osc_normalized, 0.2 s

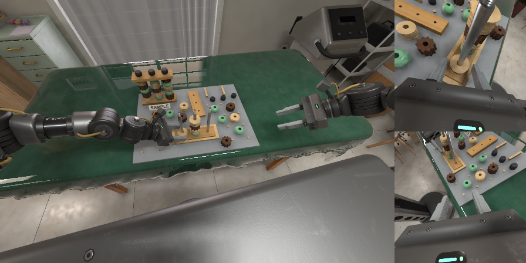R 357 -391 174, 33 69 -65, 90 -43 1, 54. L 465 -25 56, 17 -75 -64, -97 -22 0, 56. Camera 118 -17 598, 52 -13 -84, -24 -97 0

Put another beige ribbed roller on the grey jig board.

[0.000, 0.000, 0.000, 0.000, 0.000, 0.000, 0.01, 0.012, -0.047, -0.049, 0.000, 0.000, 0.000, -0.02]
